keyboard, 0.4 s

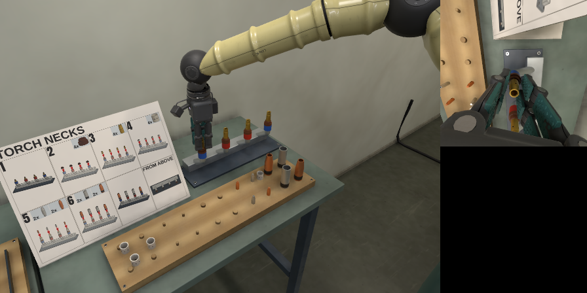R -64 522 764, 0 100 0, -29 0 96, 23. Camera 643, -1 58 81, 100 2 0

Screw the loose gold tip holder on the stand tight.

> a1 r1 q29
